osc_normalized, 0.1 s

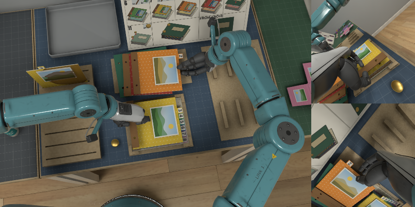R 596 -291 41, 4 88 -46, -1 -46 -89, 15, tips 15 32 124, 22 62 126, 4 62 125. L 431 -106 45, -6 0 -100, 0 100 0, 9, tips 17 -30 107, 18 -62 109, 6 -45 64. Base. Camera 199 -143 979, 29 -4 -95, -14 -99 0

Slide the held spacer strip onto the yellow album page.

[0.000, 0.000, 0.000, 0.000, 0.000, 0.000, 0.70, 0.000, 0.000, 0.000, 0.000, 0.000, 0.000, 0.000, 0.000, 0.000, 0.000, 0.000, -0.020, 0.000, 0.000, 0.000, 1.00, 0.000, 0.000, 0.000, 0.000, 0.000, 0.000, 0.000, 0.000, 0.000, 0.000, 0.000, 0.000]
